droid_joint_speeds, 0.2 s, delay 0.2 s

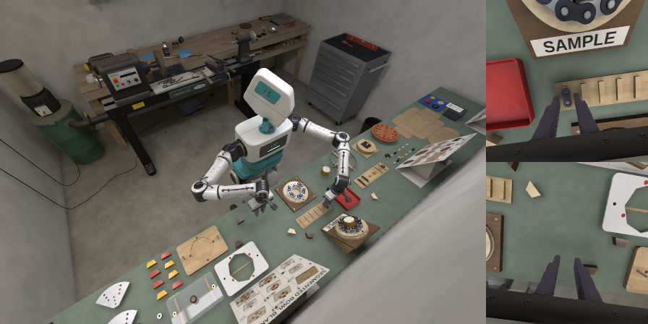R joints 103 61 -86 117 103 -101 56, 389 -267 1010, 0 0 -100, 1 -100 0, 30. L joints 90 29 -91 80 90 -89 51, 535 156 901, -1 0 -100, 1 -100 0, 30. Torso joints 344. Base. Camera 757 -598 2095, -52 32 -79, 54 84 -1

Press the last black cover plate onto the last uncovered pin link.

[0.00, 0.00, 0.00, 0.00, 0.00, 0.00, 0.00, 0.77, -0.01, -0.01, -0.02, 0.02, -0.05, 0.02, -0.01, 0.77, 0.000, 0.000, 0.000, 0.00]
